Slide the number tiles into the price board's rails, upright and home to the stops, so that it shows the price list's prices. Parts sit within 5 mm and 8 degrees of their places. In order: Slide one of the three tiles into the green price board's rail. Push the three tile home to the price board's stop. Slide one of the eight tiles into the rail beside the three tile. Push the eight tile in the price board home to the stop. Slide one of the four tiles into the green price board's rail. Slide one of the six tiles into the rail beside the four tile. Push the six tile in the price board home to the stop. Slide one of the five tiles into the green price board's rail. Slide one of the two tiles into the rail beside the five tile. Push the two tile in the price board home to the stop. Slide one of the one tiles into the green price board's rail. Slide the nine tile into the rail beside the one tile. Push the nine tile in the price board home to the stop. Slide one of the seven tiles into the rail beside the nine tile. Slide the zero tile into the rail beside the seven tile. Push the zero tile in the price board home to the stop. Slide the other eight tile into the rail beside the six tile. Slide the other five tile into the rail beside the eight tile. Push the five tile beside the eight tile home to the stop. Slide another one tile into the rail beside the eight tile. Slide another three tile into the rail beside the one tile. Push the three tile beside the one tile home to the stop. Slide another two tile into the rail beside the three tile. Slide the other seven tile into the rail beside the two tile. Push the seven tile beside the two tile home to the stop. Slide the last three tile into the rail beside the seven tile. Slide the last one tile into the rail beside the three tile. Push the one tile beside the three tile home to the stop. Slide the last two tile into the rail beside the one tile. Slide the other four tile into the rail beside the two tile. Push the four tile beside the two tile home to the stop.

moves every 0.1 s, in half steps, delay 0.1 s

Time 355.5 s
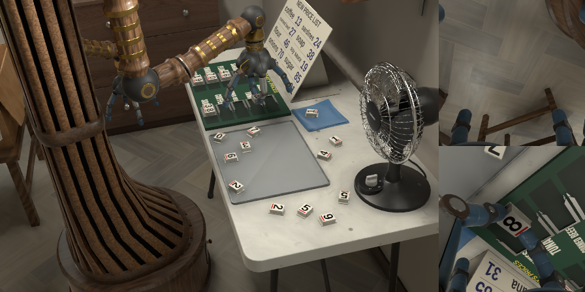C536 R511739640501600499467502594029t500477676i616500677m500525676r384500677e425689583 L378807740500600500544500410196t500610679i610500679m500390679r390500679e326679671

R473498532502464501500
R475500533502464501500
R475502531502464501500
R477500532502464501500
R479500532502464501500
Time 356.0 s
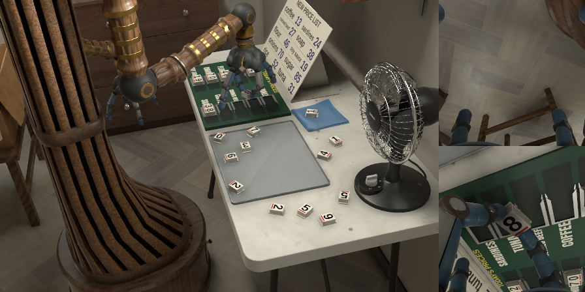C536 R502739649501600500434500575029t500477676i616500677m500525676r384500677e424689583 L378807740500600500544500410196t500610679i610500679m500390679r390500679e326679671

R478502534500464500500
R479504537500466500500
R480504539502466501500
R482504540502464501500
R487504540503464499500
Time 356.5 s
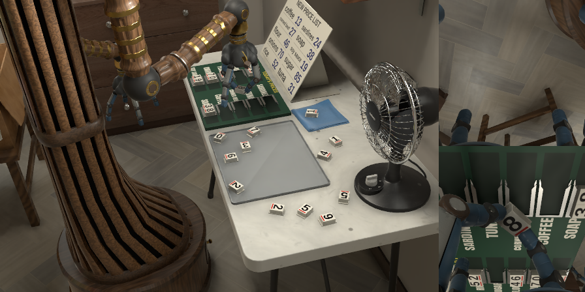C536 R497740660500600501412500548029t500477676i616500677m500525676r384500677e428689586 L378807740500600500544500410196t500610679i610500679m500390679r390500679e326679671

R488504543503464499500m497461471
R489508545502464501500
R493508550502464501500
R496510553503466499500
R497510560504464500500
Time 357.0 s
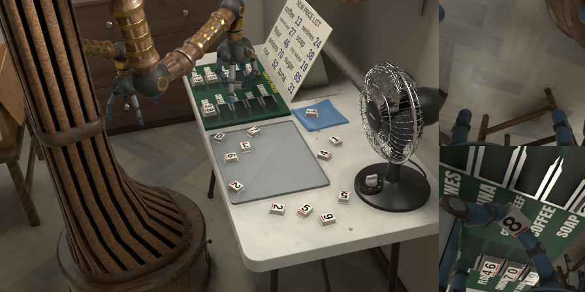C536 R495743674500600501401500514029t500477676i616500677m500525676r384500677e435688590 L378807740500600500544500410196t500610679i610500679m500390679r390500679e326679671

R498512569504464500500
R504516574503466499500
R511518579503472499500e568482543
R518516578503480499500
R520514564503488499500
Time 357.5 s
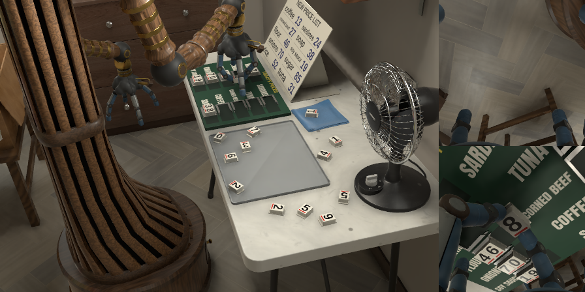C536 R496747692499600502401500485029t500477676i615500677m499525676r384500677e448685599 L377807741500600500544500410196t500610679i610500679m500390679r390500679e326679671

R515510546504494502500
R507510523
R502508505t500523486m499460470
hold
hold
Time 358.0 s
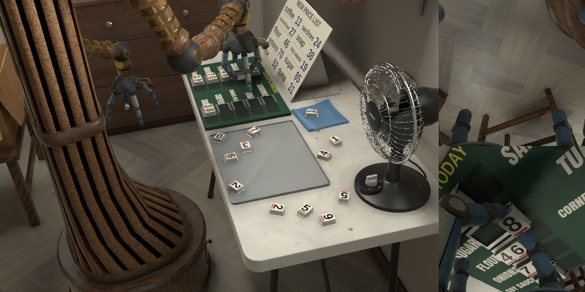C536 R499751703499600503402499479029t500476676i615500677m500525676r384500677e457681606 L378807741500600500544500410196t500610679i610500679m500390679r390500679e326679671

hold
R501500498501500498500
Ri507500495r494500496
Ri509500494r488500493
Ri511500493r487500492
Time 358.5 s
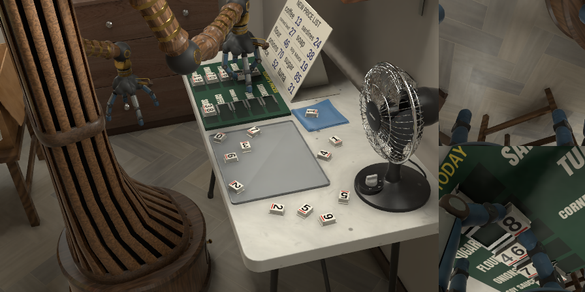C536 R499751703499600504402500479029t500476676i618500676m500525676r382500675e456682606 L378807741500600500544500410196t500610679i610500679m500390679r390500679e326679671

R499498497i513500492r486500491
Ri513500491r487500491
Ri513500491r488500492
Ri509500493
hold
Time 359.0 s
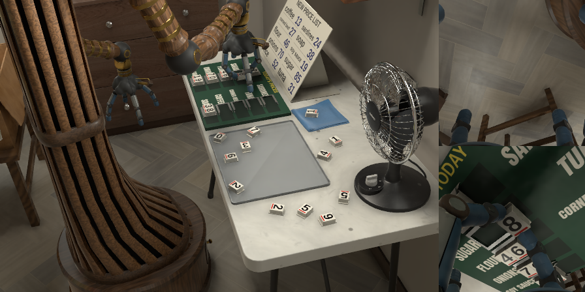C536 R499751703499600504402500479029t500476676i637500663m500525676r362500662e456682606 L378807741500600500544500410196t500610679i610500679m500390679r390500679e326679671

hold
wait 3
R500498496
hold
hold
R501500498
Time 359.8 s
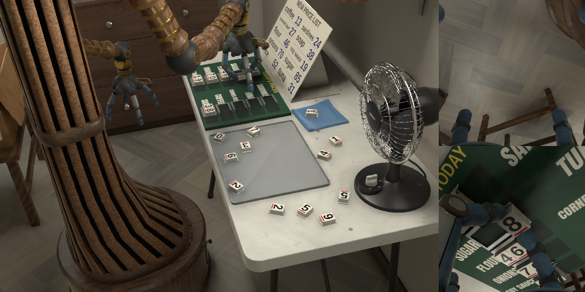C536 R499751703499600504402500479029t500476676i640500661m500525676r360500661e456682606 L378807741500600500544500410196t500610679i610500679m500390679r390500679e326679671

hold
hold
R498500499500498500500
R499504502
R500508504500498500500
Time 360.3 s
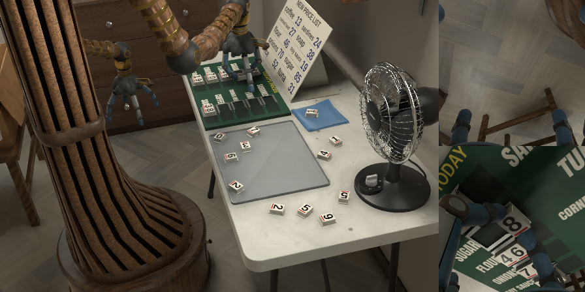C536 R499752703499600503402500478029t500476676i640500661m500525676r360500661e457681606 L377807741500600500544500410196t500610679i610500679m500390679r390500679e326679671

R500508504500498500500
R497508501500496500500
R496508498
R498508499500498500500
R500508500
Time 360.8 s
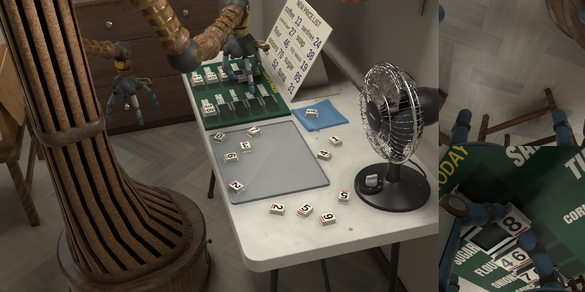C536 R499755704499600503403500476029t500476676i640500661m500525676r360500661e458681607 L378807741500600500544500410196t500610679i610500679m500390679r390500679e326679671

R500504500503498499500
hold
R499500497500500500500
hold
Rt500520489m499465476
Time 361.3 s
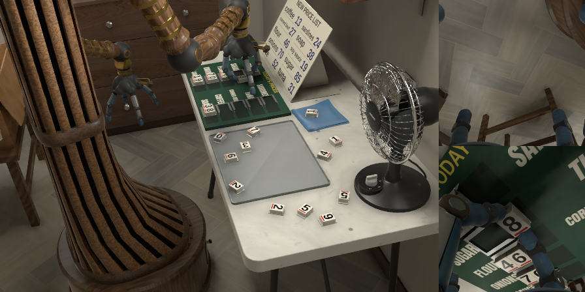C536 R499755705499600503403500475029t500476676i640500661m500525676r360500661e458681607 L377807740500600500544500410196t500610679i610500679m500390679r390500679e326679671

Rt500509496m499484492
Rt500499500m500501500
hold
Rt500499499m500502500
R499500497t500500499
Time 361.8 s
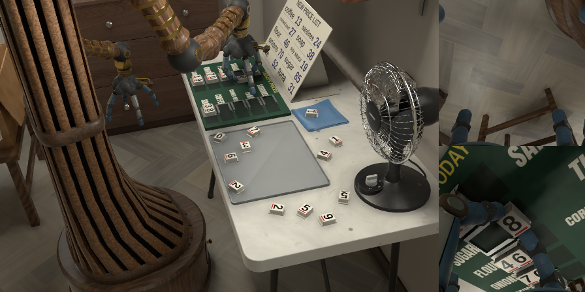C536 R499755705499600503403500475034t500474676i640500661m500528677r360500661e458681607 L378807741500600500544500410196t500610679i610500679m500390679r390500679e326679671

hold
R499492497
R499484497t500501500m500499500
R499478497
R499474497
R501474487500504500500m500498499
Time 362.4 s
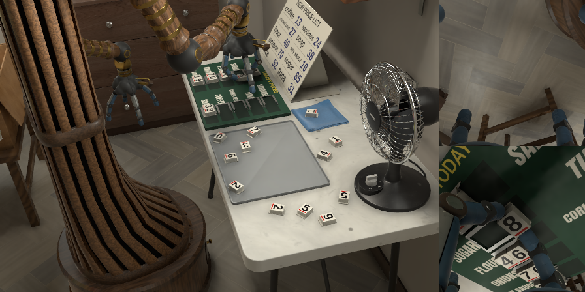C536 R499752704499600503403500475034t500474676i640500661m500528677r360500661e457681607 L378807741500600500544500410196t500610679i610500679m500390679r390500679e326679671

R505476474500510500500
R508480451499518502500
R514484434499526502500
R516488420499530502500t500501499
R518488410497534501500
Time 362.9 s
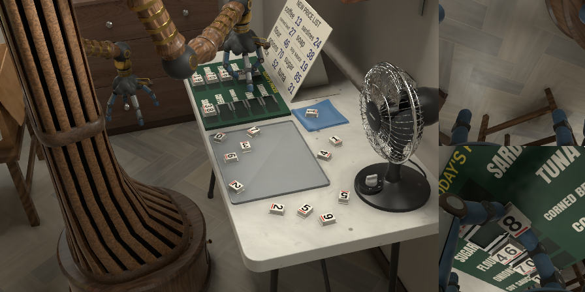C536 R502747693499600504400499491034t500474677i640500661m500528676r360500661e450685598 L378807740500600500544500410196t500610679i610500679m500390679r390500679e326679671

R517492407497536501500m500498499
R516498409497536501500
R517500411497536501500
R517498411497536501500
R516498409497534501500
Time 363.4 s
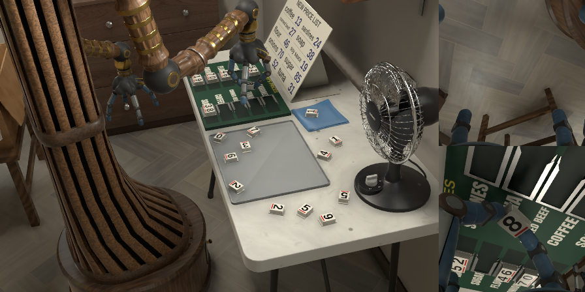C536 R507745668499600504403498525034t500474676i640500661m500527676r360500661e437688589 L377807740500600500544500410196t500610679i610500679m500390679r390500679e326679671

R517500407497534501500t500502499
R517498407497536501500
R516496409497536501500
R519496408498534499500
R519498408498534499500m500498499
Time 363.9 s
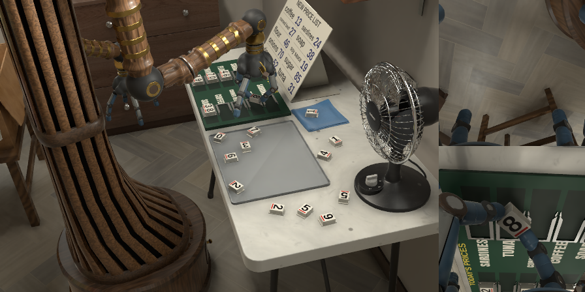C536 R511744646499600503416497553033t500474676i640500661m500527676r360500661e428689584 L377807740500600500544500410196t500610679i610500679m500390679r390500679e326679671

R517498411497536501500t500502500
R517498413497536501500
R515498412497534501500
R515498412497534501500t500501499
R517500411497536501500
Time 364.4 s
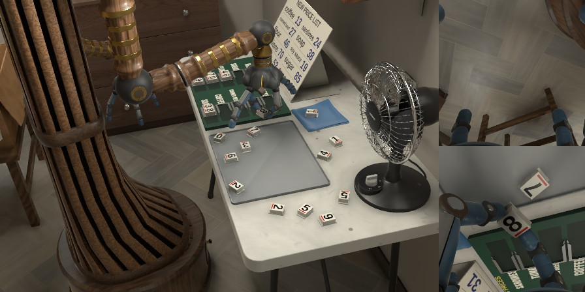C536 R516744621500600503438498579033t500475677i640500661m500527676r360500661e421689581 L378807740500600500544500410196t500610679i610500679m500390679r390500679e326679671

R517500411497536501500
R517500413498534499500t500502499
R517502411498534499500
R516502409497534501500
R518500410497534501500m500497499
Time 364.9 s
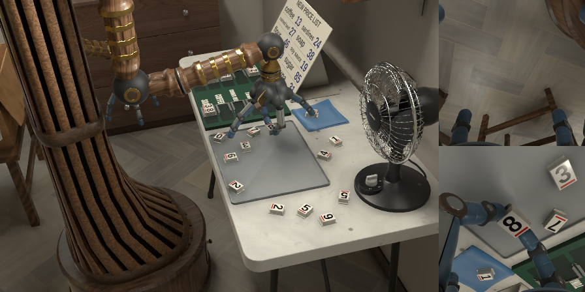C536 R521745597500600502468498595033t500475676i640500661m500527676r360500661e420689580 L378807740500600500544500410196t500610679i610500679m500390679r390500679e326679671

R517500411498536499500t500502499
R517502411498536499500
R517504411498534499500
R517504411498534499500
R515506411498536499500t500503499
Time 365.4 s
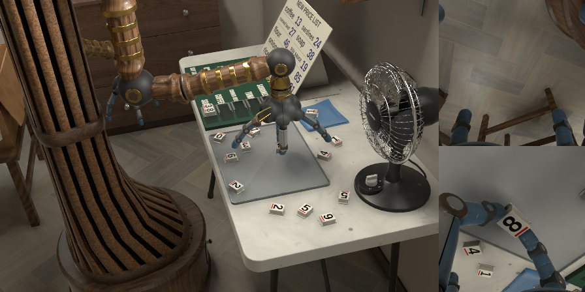C536 R526745572500600502502498600033t500475676i640500661m500527676r360500661e424690579 L378807740500600500544500410196t500610679i610500679m500390679r390500679e326679671

R517506411498536499500
R517506411497534501500
R518508410497534501500
R516506409498536499500t500502498
R514504408498536499500
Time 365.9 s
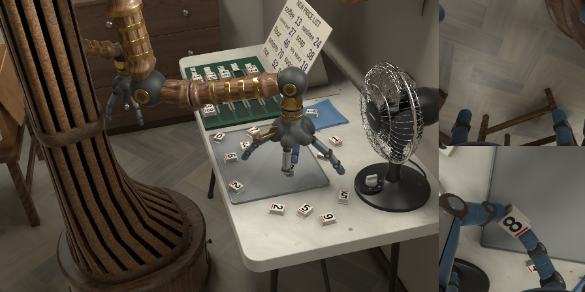C536 R532748545499600501539499592033t500475676i640500661m500527676r360500661e436689576 L378807740500600500544500410196t500610679i610500679m500390679r390500679e326679671

R513506412498534499500
R515512417498532499500
R515514428498528499500
R511516441498522499500t500503499
R506514461498516499500
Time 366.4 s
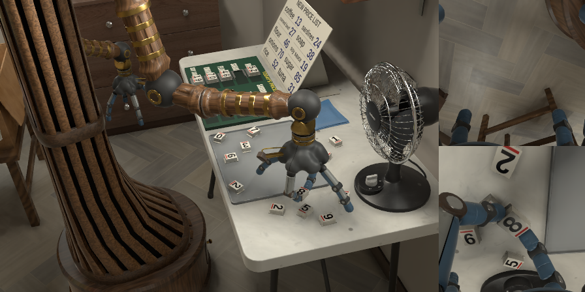C536 R537751522499600501565499576033t500475675i640500661m500527676r360500661e447687571 L378807740500600500544500410196t500610679i610500679m500390679r390500679e326679671

R503510479498508499500
R500504491498504499500
hold
hold
hold
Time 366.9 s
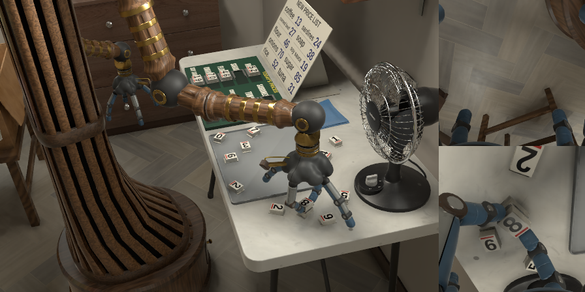C536 R538754518500600501569500572032t500475675i640500661m500528677r360500661e448687570 L378807740500600500544500410196t500610679i610500679m500390679r390500679e326679671

Rt500502499m500496498
hold
R497498503
hold
hold
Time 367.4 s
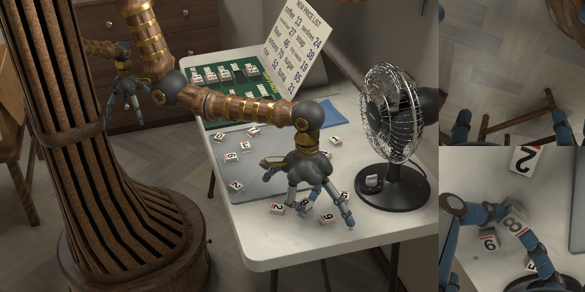C536 R537754518500600500569500572032t500475675i640500661m500527676r360500661e448687570 L378807740500600500544500410196t500610679i610500679m500390679r390500679e326679671

hold
Ri505500498m500491497r496500498
Rt500513493i503500499m500476487r499500500
Rt500524486i499500502m500463475r504500504
Rt500525484i492500506m500464475r508500506
R498494499t500525484i492500506m500464475r508500506
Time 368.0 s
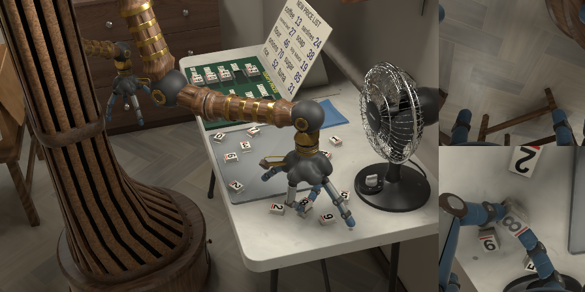C536 R537754518500600500569500572030t500476675i642500660m500525676r360500662e448687570 L378807740500600500544500410196t500610679i610500679m500390679r390500679e326679671

R498488499i492500506r508500506
R498480505t500524485i492500505m499463474r508500505
R495476522i492500505r508500505
R490478542500498500500i492500505r508500505
R485480563500494500500i493500504m499462474r508500505
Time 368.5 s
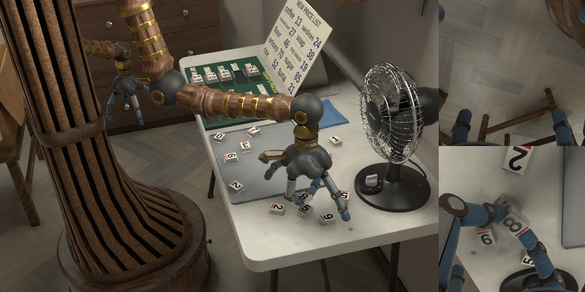C536 R537749523500600500569500573029t500477675i629500670m500526676r373500671e445687571 L378807740500600500544500410196t500610679i610500679m500390679r390500679e326679671

R481482581500488500500i493500504r509500505
R480486594500480500500i493500504r507500504
R478488600500474500500
R475488601502470501500t500523486i494500503r504500501
R475490601502466501500i495500503r502500501
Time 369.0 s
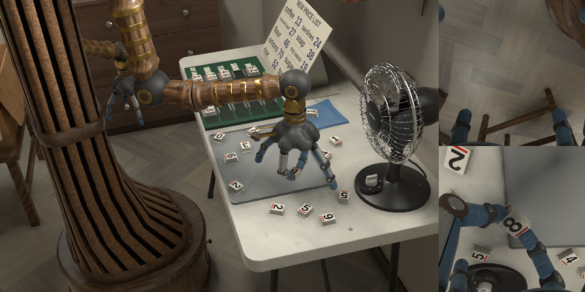C536 R532746545500600499556501583029t500477675i620500675m500526676r382500676e435689576 L378807740500600500544500410196t500610679i610500679m500390679r390500679e326679671

R477492601502464501500
R478494600502464501500r501500500
R478496593502464501500
R480496590502464501500
R483496589502464501500
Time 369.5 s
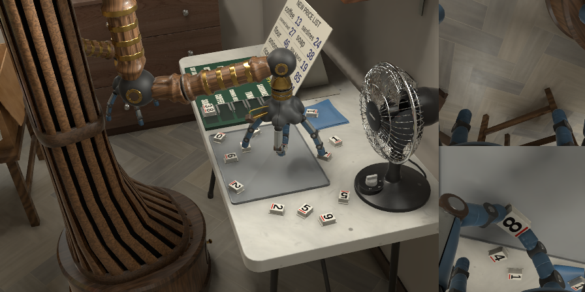C536 R526744575500600499521501598029t500477675i616500677m500526676r385500677e423690579 L378807740500600500544500410196t500610679i610500679m500390679r390500679e326679671

R483496589502464501500
R483496587502464501500e489500510
R482496584503464499500
R481496581503466499500
R479496582502464501500
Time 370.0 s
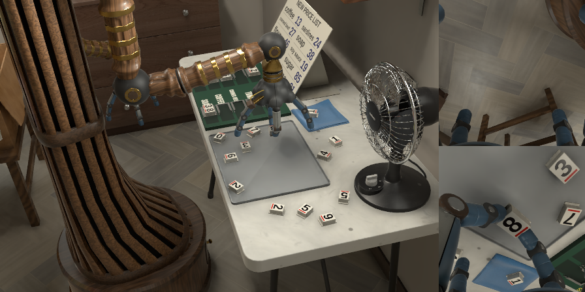C536 R521743599500600500486500599029t500477675i616500677m500526676r385500677e420689581 L378807740500600500544500410196t500610679i610500679m500390679r390500679e326679671

R480496581502464501500
R481498581502464501500
R481500583500464500500
R479502582500464500500
R480502581502464501500
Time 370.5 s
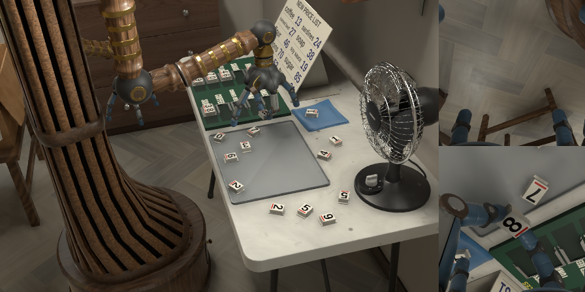C536 R516743623500600499452501588029t500477675i616500677m500526676r385500677e422689582 L378807740500600500544500410196t500610679i610500679m500390679r390500679e326679671

R482502580502464501500
R481502577503466499500
R481502577503466499500
R484502576502464501500
R485500574502464501500
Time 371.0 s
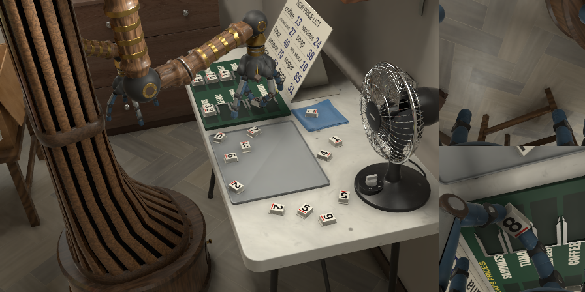C536 R511744643500600499428500569029t500477675i616500677m500526676r385500677e426689584 L378807740500600500544500410196t500610679i610500679m500390679r390500679e326679671

R485500574503464499500
R485500574503464499500
R485502572502464501500
R485504572502464501500
R485504572502464501500
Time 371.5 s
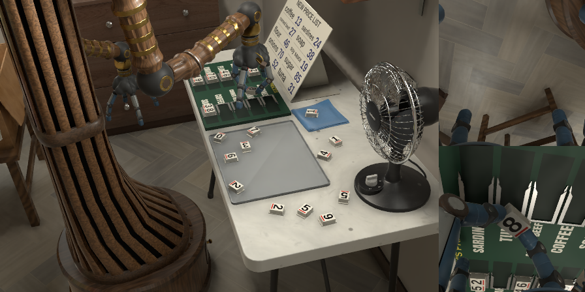C536 R507745666500600499407500536029t500477675i616500677m500526676r385500677e438688590 L378807740500600500544500410196t500610679i610500679m500390679r390500679e326679671

R485502572503466499500
R483502573503466499500
R482504575502464501500
R482506575502464501500
R483506573503464499500
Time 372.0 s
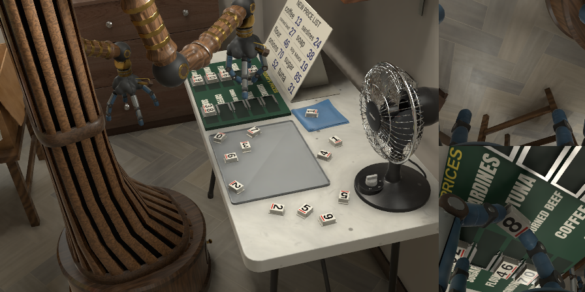C536 R503747687500600499400500503029t500477675i616500677m500526676r385500677e449685599 L377807741500600500544500410196t500610679i610500679m500390679r390500679e326679671

R484508572503466499500
R487510564502470501500
R489512550502476501500
R492514534503482499500
R495516515m499462473
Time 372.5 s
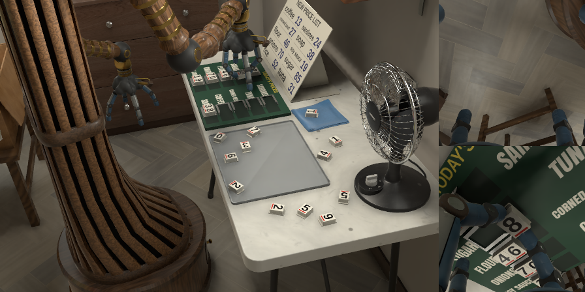C536 R499750703500600499403500476029t500477675i616500677m500526676r385500677e457681608 L378807741500600500544500410196t500610679i610500679m500390679r390500679e326679671

R497514501502498501500
R499506497
hold
R501498498
hold
hold
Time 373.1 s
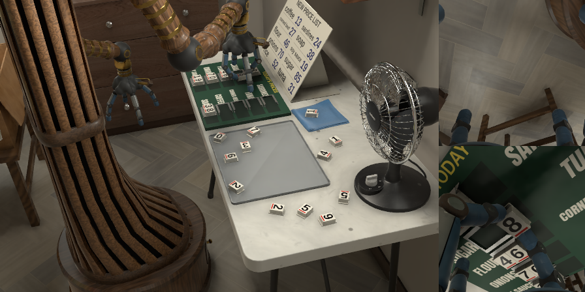C536 R499752704500600500403500475029t500477675i616500677m500526676r385500677e458680609 L377807741500600500544500410196t500610679i610500679m500390679r390500679e326679671

hold
R500498496
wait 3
Ri508500494m499462472r488500493
Ri510500494r487500492
Ri512500493r487500492
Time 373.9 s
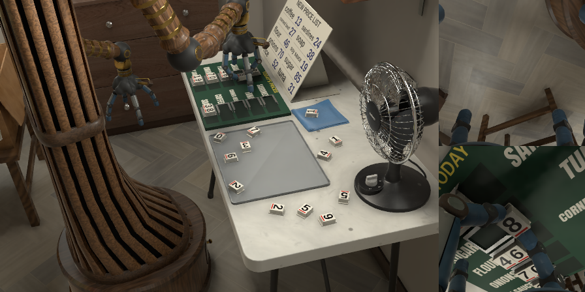C536 R499752704500600500403500475029t500477675i619500675m500526676r380500674e457681608 L378807741500600500544500410196t500610679i610500679m500390679r390500679e326679671

Ri514500491r487500491
Ri512500492r487500490
Ri511500492
Ri508500494
hold
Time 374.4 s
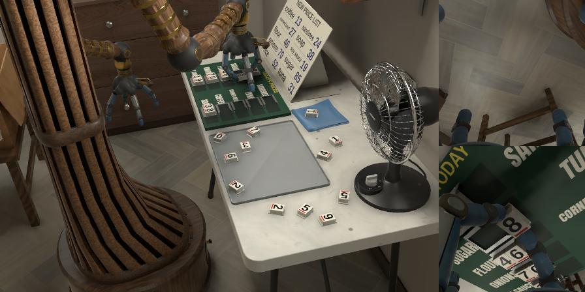C536 R499752704500600500403500475029t500477675i638500663m500526676r362500662e457681608 L378807741500600500544500410196t500610679i610500679m500390679r390500679e326679671

hold
R498502499
R498506499
R500508500500502500500
R499510502
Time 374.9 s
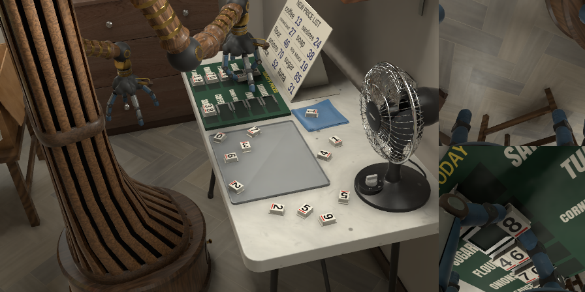C536 R499754704500600499403500476029t500477675i640500661m500526676r362500662e458680609 L378807741500600500544500410196t500610679i610500679m500390679r390500679e326679671

R500510500
R500508500503502499500
hold
hold
Rt500518490m499470481r498500499
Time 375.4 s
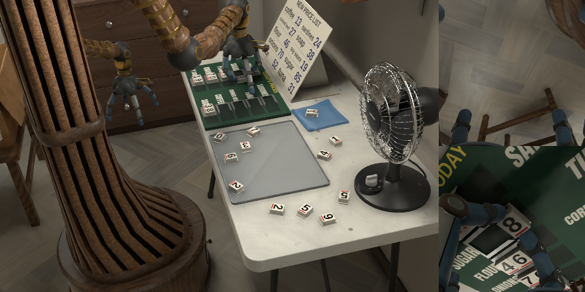C536 R499755704500600500403500477029t500477675i640500661m500525676r362500662e457680609 L377807740500600500544500410196t500610679i610500679m500390679r390500679e326679671

Rt500506497m500489495r499500500
Rt500499500m500501500r501500500
Rr502500501
Rt500499499m500502500
Rt500499499m500502500
Rt500493501i502500499m500508501r497500499
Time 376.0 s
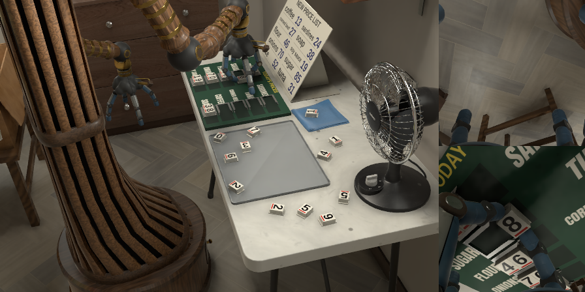C536 R499756704500600500403500477034t500474676i640500661m500527676r363500662e457680609 L378807741500600500544500410196t500610679i610500679m500390679r390500679e326679671

Rt500488503m500512502r495500498
Ri504500498m500514503r493500497
Ri503500498m500513503
Rt500495502m500510502r497500498
Rt500495502i501500499m500509502
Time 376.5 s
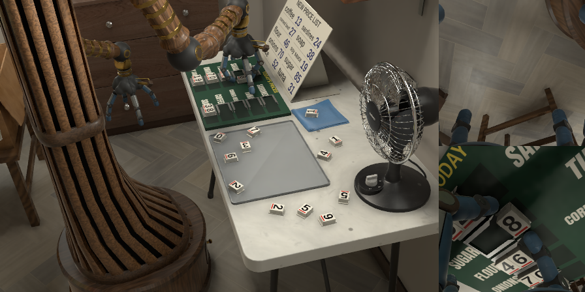C536 R499755704500600500403500477055t500463678i645500658m500538678r355500658e457680609 L377807740500600500544500410196t500610679i610500679m500390679r390500679e326679671

Rt500498501m500504501
R500500496t500505498i498500502m500491497r501500500
R500498496t500513494i495500504m500479492r503500503
Rt500521490i492500506m500469486r506500505
R499496497t500514493i492500506m500478490r507500505
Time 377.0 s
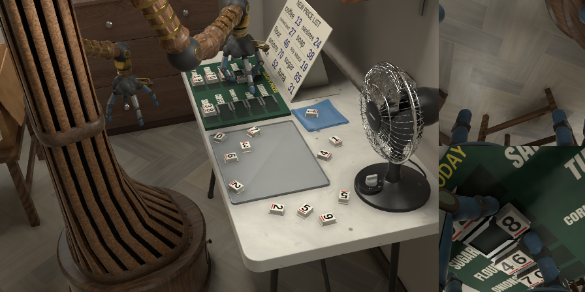C536 R499755704500600500403500477039t500470675i642500660m500529674r360500663e457681609 L378807741500600500544500410196t500610679i610500679m500390679r390500679e326679671

Rt500487506i504500497m500515507r494500495
Rt500484507i505500496m500520509
Rt500483507i506500495m500522509r491500492
Rt500495502i504500497m500508503
R497500497m500501500r498500498
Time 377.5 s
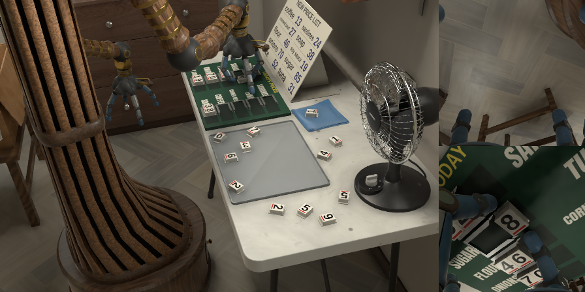C536 R499755704500600500403500477064t500458680i643500659m500541680r356500659e457680609 L377807740500600500544500410196t500610679i610500679m500390679r390500679e326679671

R495500498t500503498m500498499
R493500497
R491498496t500502499
R490498493m500499500
R492500494
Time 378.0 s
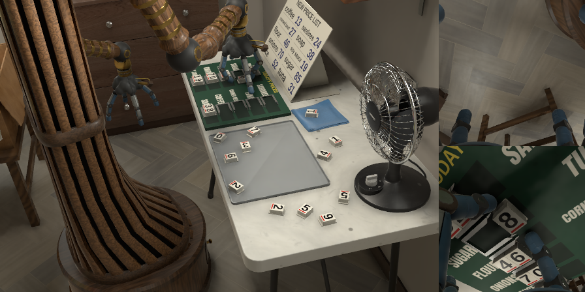C536 R498755704500600500403500477060t500460679i646500657m500540679r354500657e457681608 L378807741500600500544500410196t500610679i610500679m500390679r390500679e326679671

R493500497
R496498498
hold
hold
R499498497
R496498498
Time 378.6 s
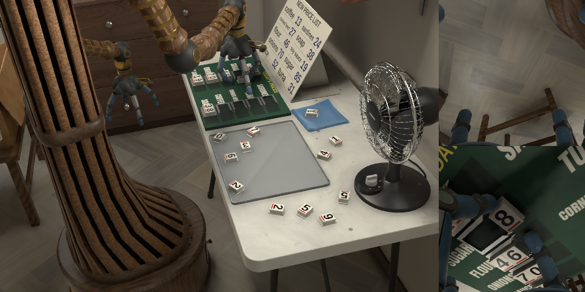C536 R497755703500600500403500477059t500461679i646500657m500539679r354500657e456681608 L378807741500600500544500410196t500610679i610500679m500390679r390500679e326679671

hold
hold
R502494496
R505486498
R507478499
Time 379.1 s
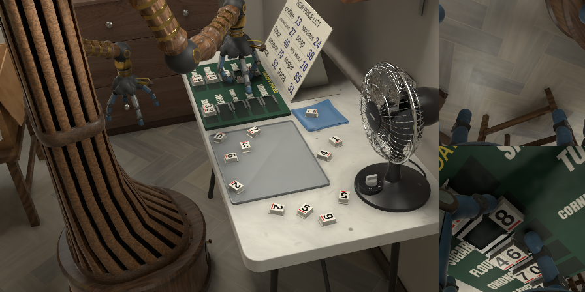C536 R497754703500600500403500477059t500461679i646500657m500539679r354500657e455681607 L378807741500600500544500410196t500610679i610500679m500390679r390500679e326679671

R505474498
R502482496
R501492498
hold
hold
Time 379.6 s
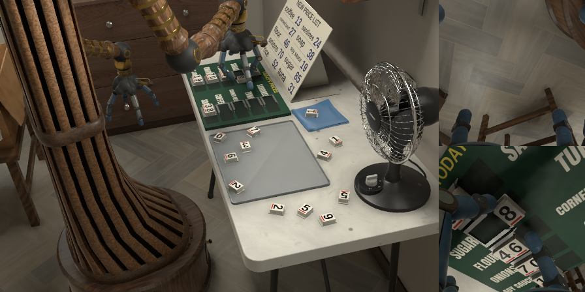C536 R498750704500600500403500477059t500461679i646500658m500539679r354500657e456681608 L377807741500600500544500410196t500610679i610500679m500390679r390500679e326679671

R500492496t500502500m500497500
R500484489500502500500t500505500m500495500
R504480471500510500500m500494500
R510480452500520500500t500505500m500495500
R516482430500528500500t500504499i499500501m500493498r501500501
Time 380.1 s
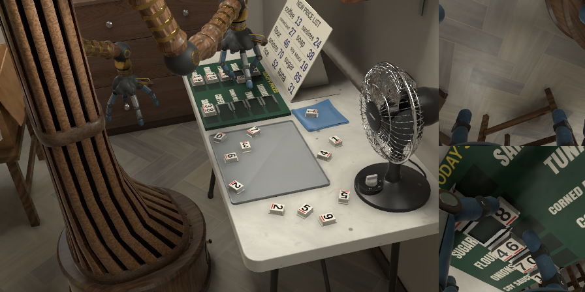C536 R499746698500600501401500485048t500466679i646500658m500534679r354500657e454683604 L378807741500600500544500410196t500610679i610500679m500390679r390500679e326679671

R518486416500532500500t500512495i494500505m500482492r506500505
R518492410497534501500t500501500i500500499m499500500r500501500
R518496410497536501500i501500499m500505502r499500499
R520496410498536499500t500494503m500509504
R521496409498536499500
